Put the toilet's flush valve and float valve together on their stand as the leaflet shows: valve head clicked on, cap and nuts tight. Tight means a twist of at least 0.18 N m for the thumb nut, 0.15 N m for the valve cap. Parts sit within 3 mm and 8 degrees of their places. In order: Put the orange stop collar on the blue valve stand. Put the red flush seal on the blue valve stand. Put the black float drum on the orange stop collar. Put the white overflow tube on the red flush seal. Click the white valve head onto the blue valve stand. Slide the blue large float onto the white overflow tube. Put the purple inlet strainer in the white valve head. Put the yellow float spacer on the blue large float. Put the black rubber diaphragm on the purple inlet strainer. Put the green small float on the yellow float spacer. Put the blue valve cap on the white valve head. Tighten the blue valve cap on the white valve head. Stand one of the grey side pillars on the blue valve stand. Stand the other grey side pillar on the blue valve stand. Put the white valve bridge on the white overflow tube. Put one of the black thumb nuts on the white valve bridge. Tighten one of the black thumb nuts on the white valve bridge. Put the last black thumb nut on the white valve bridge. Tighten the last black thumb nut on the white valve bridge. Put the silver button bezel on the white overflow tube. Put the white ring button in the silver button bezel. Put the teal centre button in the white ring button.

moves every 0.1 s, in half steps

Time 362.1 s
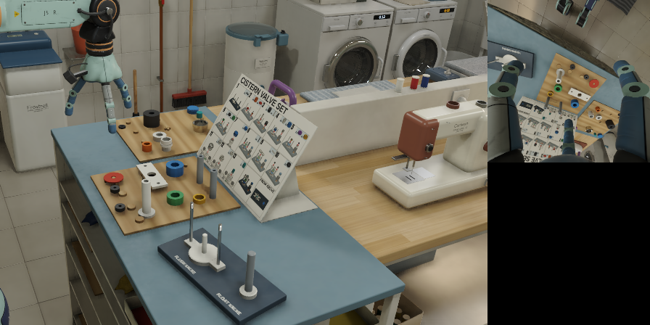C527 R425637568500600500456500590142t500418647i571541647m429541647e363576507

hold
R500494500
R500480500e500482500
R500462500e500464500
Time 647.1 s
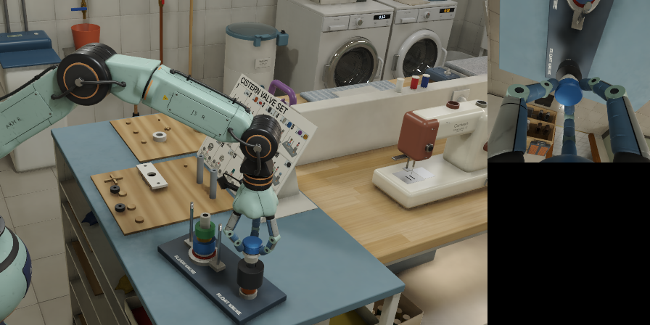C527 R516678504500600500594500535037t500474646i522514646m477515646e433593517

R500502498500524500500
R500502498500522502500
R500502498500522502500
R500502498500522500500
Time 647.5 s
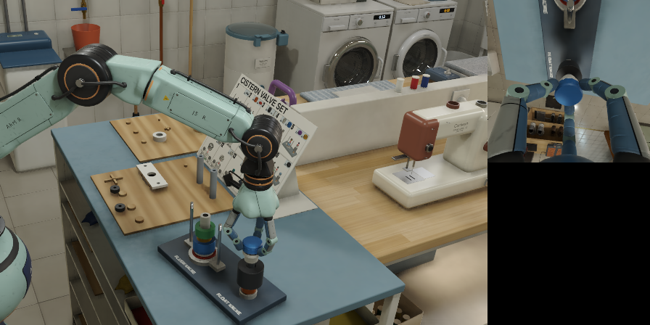C527 R516678504500600500598500518037t500474646i522514646m477515646e433594517

R500502498500524500500
R501502496500524500500
R501502496500522500500
R500502498500522500500
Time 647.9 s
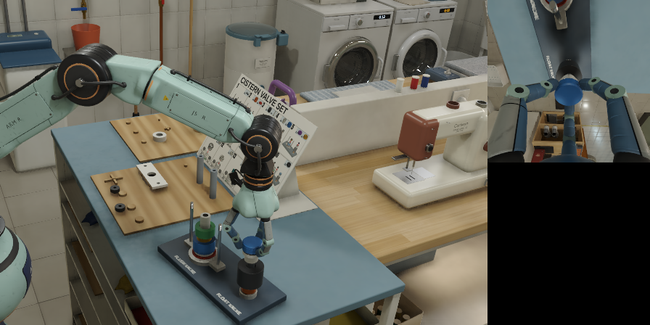C527 R516678504500600500600500500037t500474646i522514646m477515646e433594517

R500502498500524500500
R500502498498524500500
R500502498498522500500
R501502496500522500500i476490489m521487490
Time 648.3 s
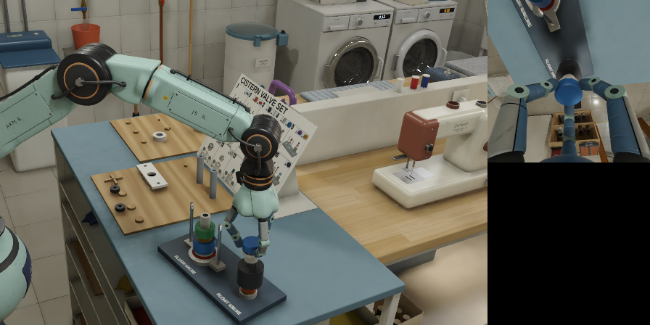C527 R516678504500600500599500483037t500474646i522514646m477514646e433593517

R501502496500524500500
R500502498500524502500
R500502498500522502500
R501502496500522500500
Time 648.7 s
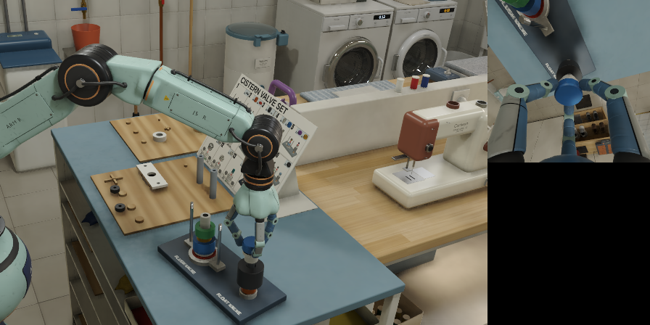C527 R516678504499600500594500466037t500474646i522514646m477514646e433594517

R499502496500524500500
R499502496500524500500
R499502496500522500500
R498502498500522500500
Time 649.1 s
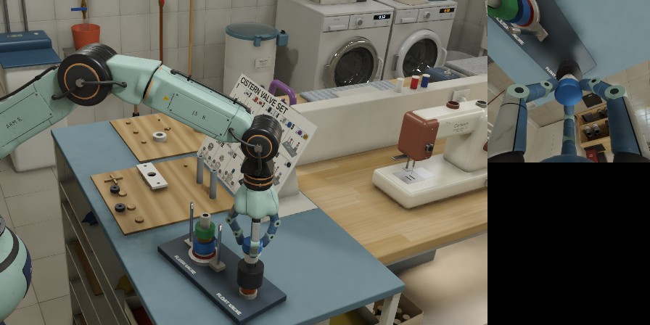C527 R516678504500600500588500452037t500474646i522514646m477514646e433594517

R498502498500522500500
R499502496500522500500
R499502496500524500500m522489490
R498502498500524502500
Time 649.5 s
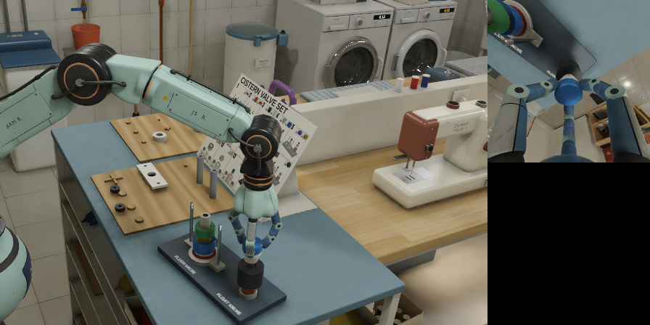C527 R516678504500600500578500438037t500474646i522514646m477514646e433593517

R498502498500518502500
R499502496500508500500
hold
hold
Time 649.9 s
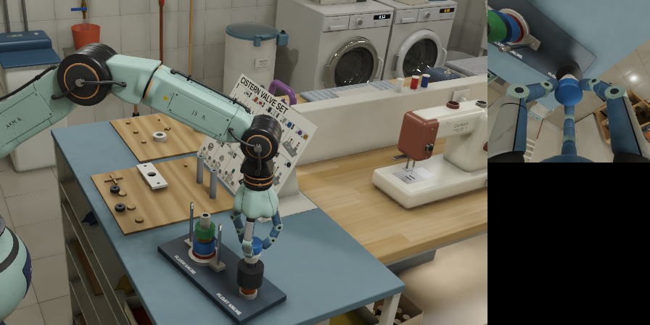C527 R516678504500600500571500430037t500474646i522514647m477514646e433594517

R498502498500502502500
R498502498500506502500
R498504498500508500500
R498502498500512500500
